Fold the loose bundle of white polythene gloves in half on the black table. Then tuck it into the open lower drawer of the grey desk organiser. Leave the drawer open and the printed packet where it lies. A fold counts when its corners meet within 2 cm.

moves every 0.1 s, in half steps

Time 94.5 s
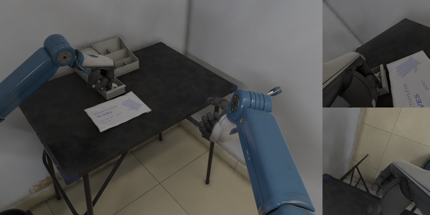C540 R548651431469529590519595476036t515524676i530584678m506579678r483582673l461588655e544599273 L447661475509599506439511421000t530437614i524432677m509438606r486443594l469445584e337653398

hold
hold
L502496494500502497500
L503498492497502495500
L505498494497502495500
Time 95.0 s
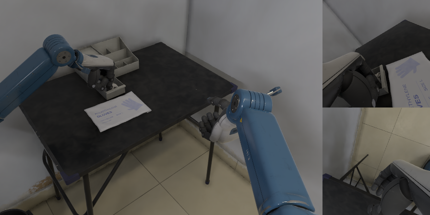C540 R548651432469529590519595476036t515524676i530584678m506579678r483582673l461588655e544599273 L447661475511599505439511422000t530437614i524432677m509438606r486443594l469445584e336654397

L504498495497500495500
hold
L500496497498500499500
L500490497
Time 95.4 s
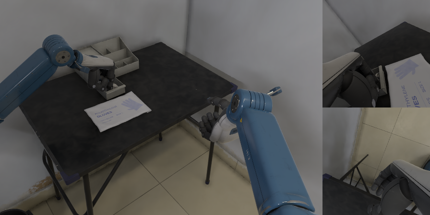C540 R548651431469529590519595476036t515524676i530584678m506579678r483582673l461588655e544599273 L448661474513599503439511422000t530437614i524432677m509438606r486443594l469445584e336654397

L500484500
L500476500
L498470499
L497460498503500500500
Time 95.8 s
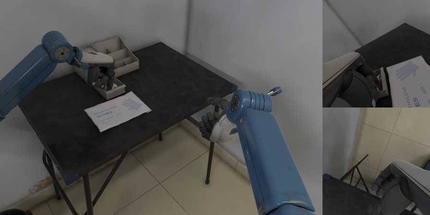C540 R548651431469529590519595476036t515524676i530584678m506579678r483582673l461588655e544599273 L448657474513599503439511422000t530437614i524432677m509438606r486443594l469445584e337653399

L493454499506500499500
L487452497510500500500
L482456496513500503500
L481462495513500503500
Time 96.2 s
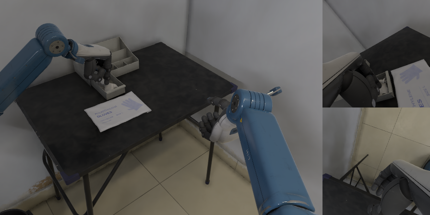C540 R548651432469529590519595476036t515524676i530584678m506579678r483582673l461588655e544599273 L446648475513599510439516422000t530437614i524432677m509438606r486443594l469445584e336652401

L484468495512500501500
L488476496510500500500
L491482498509502502500
L494490498
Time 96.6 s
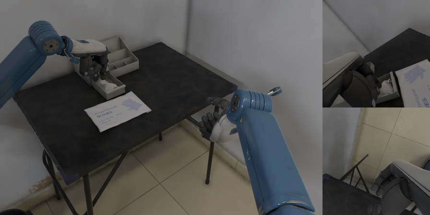C540 R548650431469529590519595476036t515524676i530584678m506579678r483582673l461588655e544599273 L443643475513598517438521424000t530437614i524432677m509438606r486443594l469445584e333651401

hold
L500498497
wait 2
L502504497499498502500
L504512498498498503500
